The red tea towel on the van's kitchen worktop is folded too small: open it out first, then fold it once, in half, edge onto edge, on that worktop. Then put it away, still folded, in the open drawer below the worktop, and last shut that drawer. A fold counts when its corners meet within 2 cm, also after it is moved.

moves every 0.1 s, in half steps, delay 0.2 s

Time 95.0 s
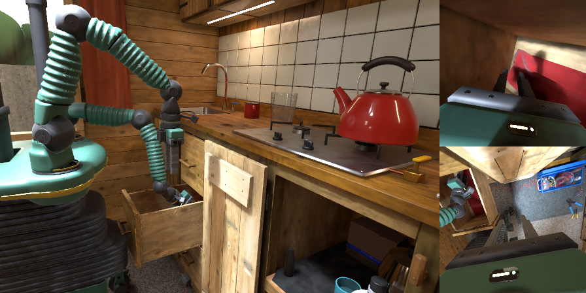C515 R459581467500600500551500414041e399469443 L475667551558574534436567463026e413543543

L431426460483500529500e479390503
L431426463482500530500e472390488
L435426468483500532500e467394473
L436428472485500531500e463404463
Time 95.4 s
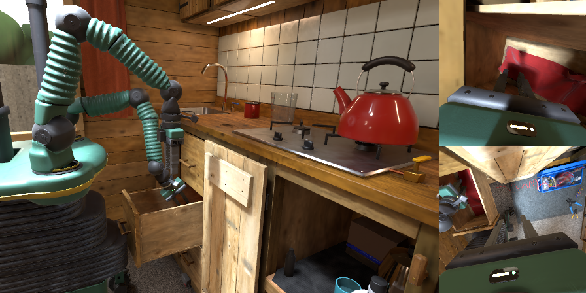C515 R459581467500600500551500414041e399469443 L459650542539589523423546455026e408519543

L442430472485498528500e461418481
L444432472483498526500e456436527
L443432474482500528500e453454570
L440430476483500529500e453468587
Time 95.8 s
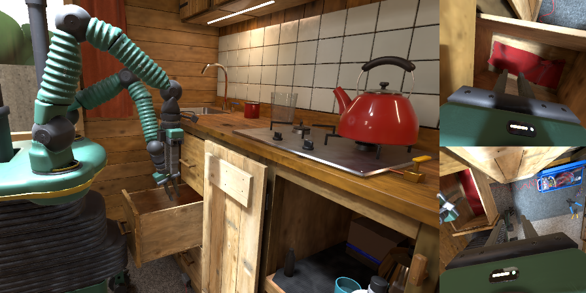C515 R459581467500600500551500414041e399469443 L448637537524596514417528451026e400501541

L443430479483500529500e453478582
L446432479482500528500e458484566
L462452486486500521500
L483478494
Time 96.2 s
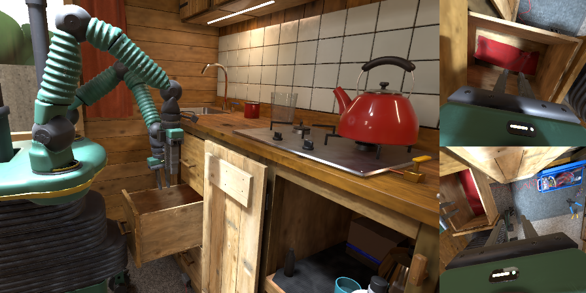C515 R459581467500600500551500414041e399469443 L436622533504600503414505449026e389495557

hold
L500500500499500501500
hold
L499498499
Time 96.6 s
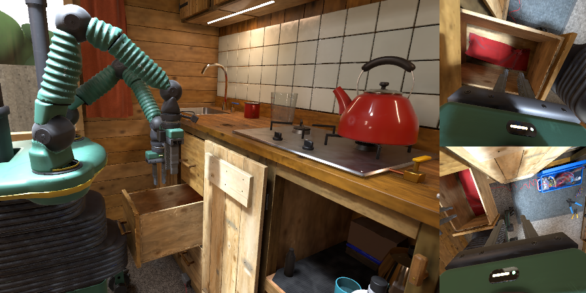C515 R459581467500600500551500414041e399469443 L434620532500600500414500449026e388494559

hold
hold
R506532527500500500493
R512568554500500500486
R516584567
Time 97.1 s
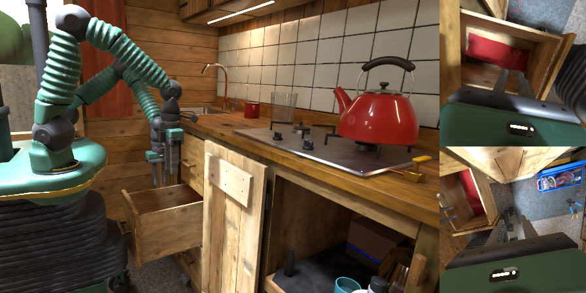C515 R460583469500600500551500414039e402470444 L434620532500600500414500449026e388494559

R516582567501500499493
R516580567
R514582566500500497494
R514582566
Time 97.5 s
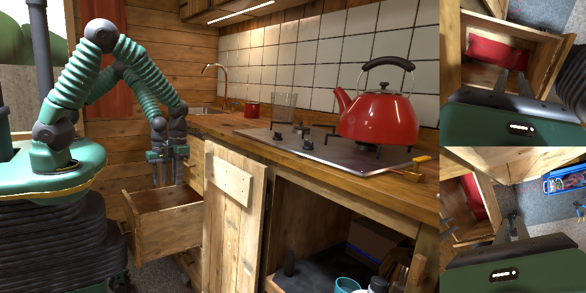C515 R464601483499600500551500414020e418478451 L434620532500600500414500449026e388494559

R516582567501500499495
R516582567
R514576563
R508548539
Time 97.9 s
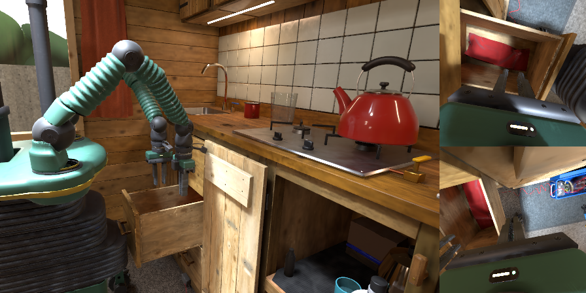C515 R467619497499600500551500414007e431491462 L434620532500600500414500449026e388494559

R502516514
hold
hold
hold
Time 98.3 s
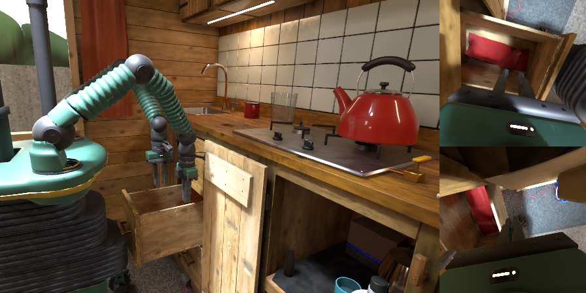C515 R468625502500600500551500414007e434496467 L434620532500600500414500449026e388494559

hold
R500498500
R501498501
hold
hold
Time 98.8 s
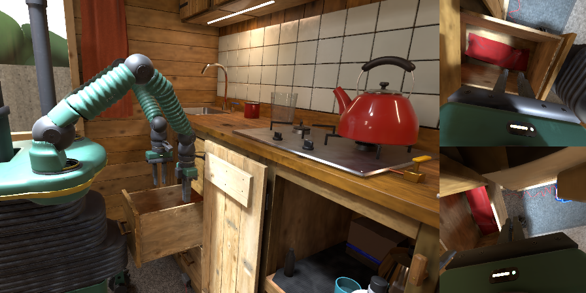C515 R469625502500600500551500414007e434496467 L434620532500600500414500449026e388494559

R499498499
hold
L503504503502482496503
L510518505505452487500
L517528509506430483500
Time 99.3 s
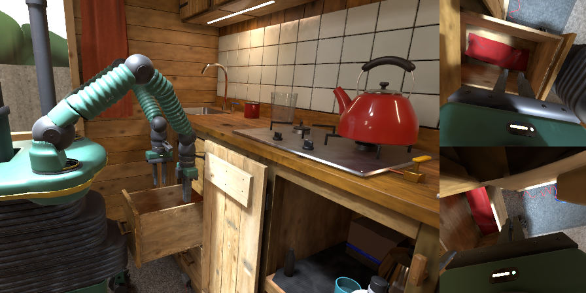C515 R469626502500600500551500414007e434496467 L435620532501600500417501445029e388494558

L522532509505424482500
L519526509504442483500e519504455
L510512505502472490500e509510498
Le502512528
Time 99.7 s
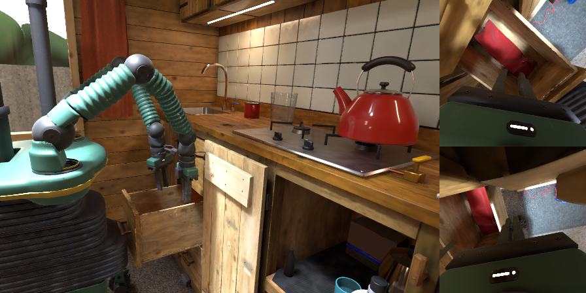C515 R469626502500600500551500414007e434496467 L439627534511599507453511413029e392493547

L499498501500498500503e500514538
L507510505500482494500e508516514
L521528511499458484500e521516475
L531542515498444477500e530520450
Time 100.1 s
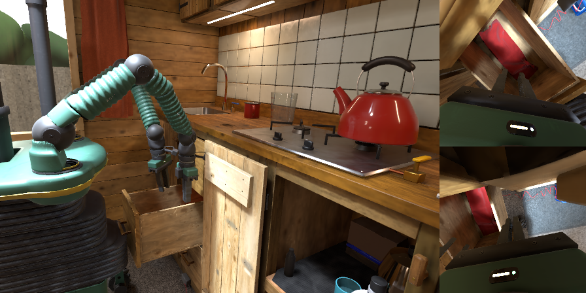C515 R469626502500600500551500414007e434496467 L440628535513599508461513409029e393496552

L535544520497442473500e534524439
L534546523497442473500e534536463
L540550528495438472500e535558511
L547556533494436467500
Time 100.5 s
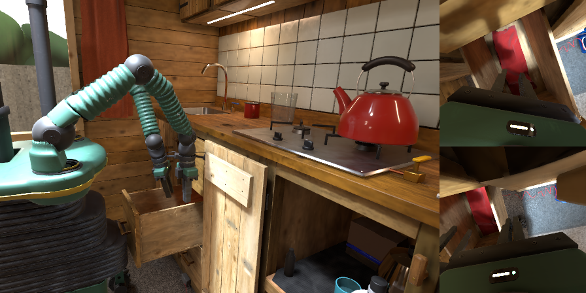C515 R469625502500600500551500414007e434496467 L447638539525596514503514401032e400502542

L554560538494440464500
L556564540494448464500
L554562540498464469500
L551556537504480475500
